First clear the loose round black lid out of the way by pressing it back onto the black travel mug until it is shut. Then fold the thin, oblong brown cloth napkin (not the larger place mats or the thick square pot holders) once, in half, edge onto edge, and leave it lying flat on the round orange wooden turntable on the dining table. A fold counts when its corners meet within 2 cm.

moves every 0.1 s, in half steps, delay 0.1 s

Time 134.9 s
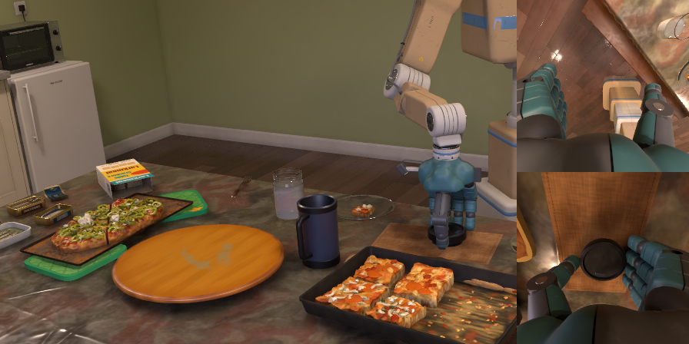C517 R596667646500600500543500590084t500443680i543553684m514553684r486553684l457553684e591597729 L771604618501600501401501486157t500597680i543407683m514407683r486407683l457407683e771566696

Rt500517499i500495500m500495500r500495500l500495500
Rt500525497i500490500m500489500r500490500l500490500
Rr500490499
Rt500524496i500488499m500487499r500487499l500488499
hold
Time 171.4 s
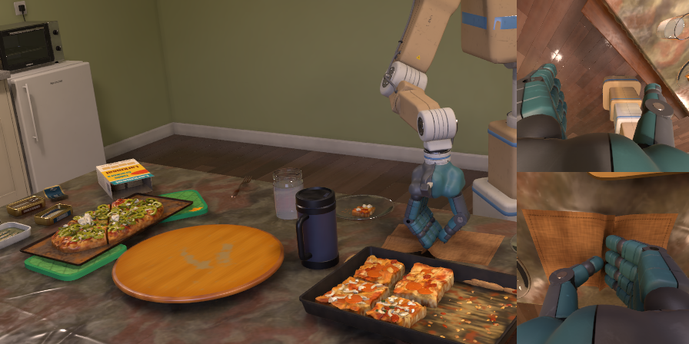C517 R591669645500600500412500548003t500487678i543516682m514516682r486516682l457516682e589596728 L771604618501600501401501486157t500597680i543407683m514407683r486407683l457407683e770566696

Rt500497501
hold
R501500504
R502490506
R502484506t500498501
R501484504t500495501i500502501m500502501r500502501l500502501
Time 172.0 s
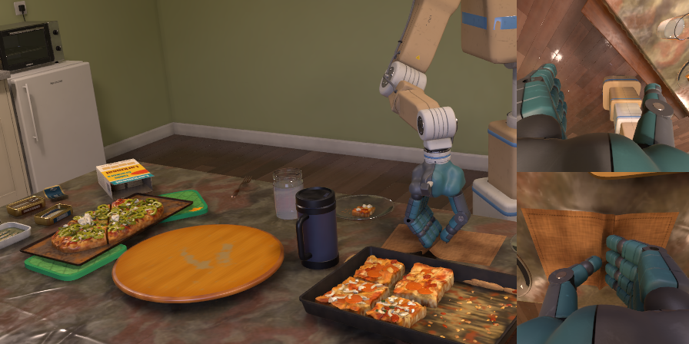C517 R591668645501600500412501548007t500484679i543517683m514517683r486517683l457517683e588596729 L771604618501600501401501486157t500597680i543407683m514407683r486407683l457407683e771566696

Rt500492501i500505501m500505501r500505501l500505501
Rt500491500i500506500m500506500r500506500l500506500
Rt500492500i500505500m500505500r500505500l500505500
Rt500495500
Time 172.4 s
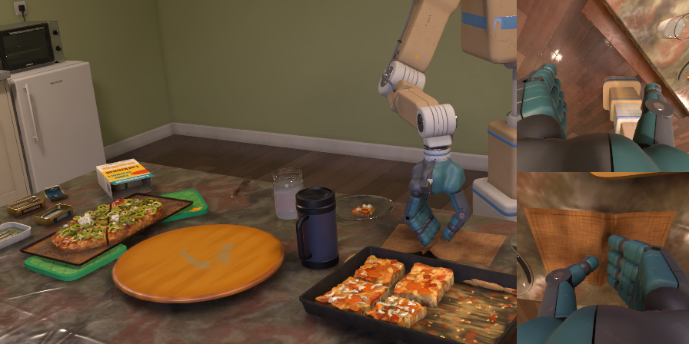C517 R591667646501600500412501548019t500477680i543522684m514522684r486522684l457522684e588595729 L771604618501600501401501486157t500597680i543407683m514407683r486407683l457407683e771566696

hold
hold
Rt500496500i500504500m500504500r500504500l500504500
R501496502t500494500i500505500m500505500r500505500l500505500
Ri500505500m500505500r500505500l500505500
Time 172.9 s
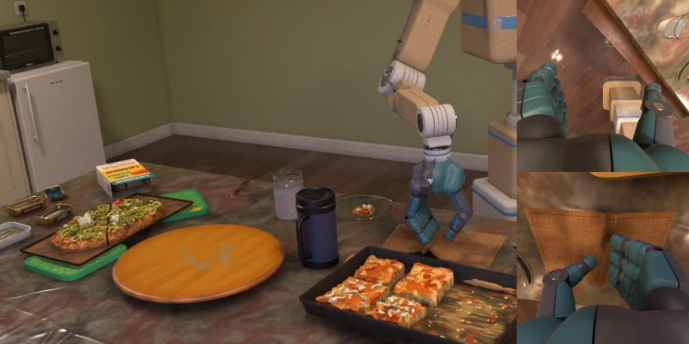C517 R591667646501600500412501548027t500472680i543525684m514525684r486525684l457525684e588595729 L771604618501600501401501486157t500597680i543407683m514407683r486407683l457407683e771566696

hold
hold
hold
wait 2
R510496498501502502500t500498500i500502500m500502500r500502500l500502500
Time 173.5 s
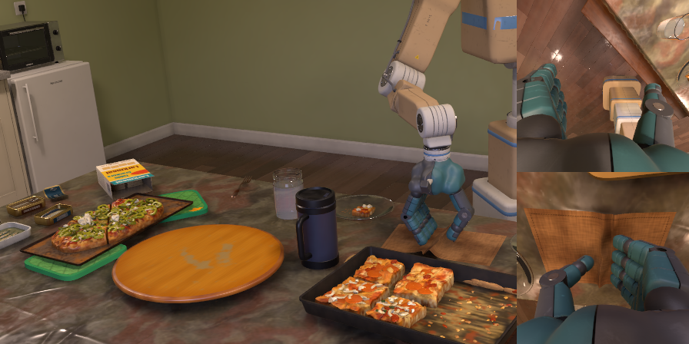C517 R591667645501600500412501548034t500469680i543528684m514528684r486528684l457528684e588595729 L771604618501600501401501486157t500597680i543407683m514407683r486407683l457407683e771566696

R517496493
R515496494499500503500
hold
hold
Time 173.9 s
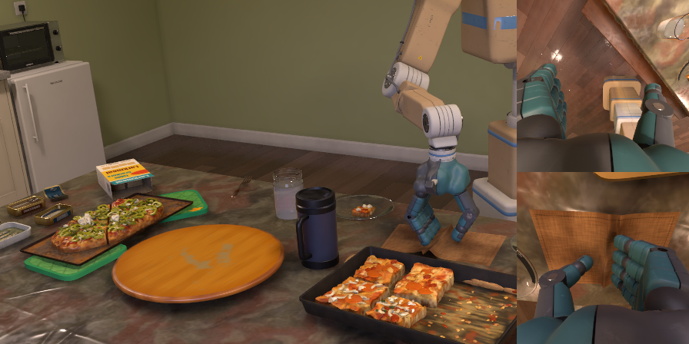C517 R593668644500600500413500549037t500467680i543530684m514530684r486530684l457530684e590596728 L771604618501600501401501486157t500597680i543407683m514407683r486407683l457407683e771566696

hold
hold
R501500504
R501502504
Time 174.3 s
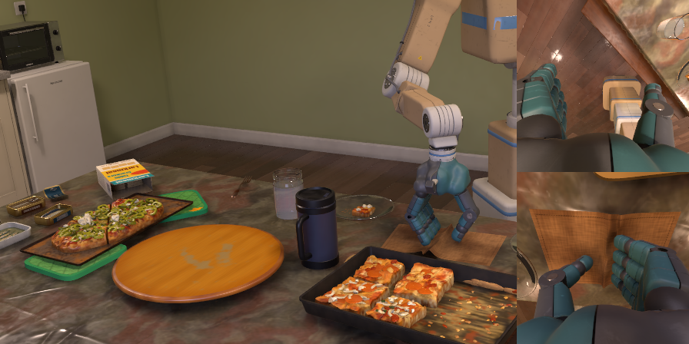C517 R593668644500600500413500549037t500467680i543530684m514530684r486530684l457530684e590596728 L771604618501600501401501486157t500597680i543407683m514407683r486407683l457407683e771566696

R501504502
R501504502
R501504502
R501502504
